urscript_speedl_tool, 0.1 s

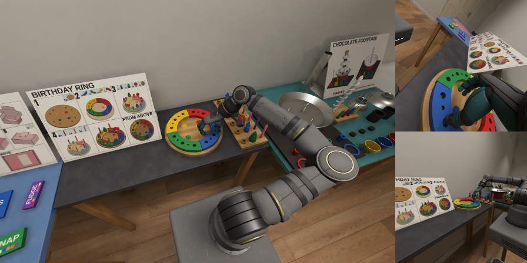R 52 534 433, -1 100 0, -100 -1 1, 52, tips 13 7 104, 18 71 105, 4 71 105. Base. Camera 617, 0 78 63, 100 0 0

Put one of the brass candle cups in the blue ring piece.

speedl(in_tool([-0.020, -0.069, -0.003, 0.04, -0.02, 0.65]), a=5)
rq_move(96)
set_thumb([0.000, 0.000, 0.000])
set_index([0.000, 0.000, 0.000])
set_middle([0.000, 0.000, 0.000])
set_base([0.000, 0.000, 0.00])
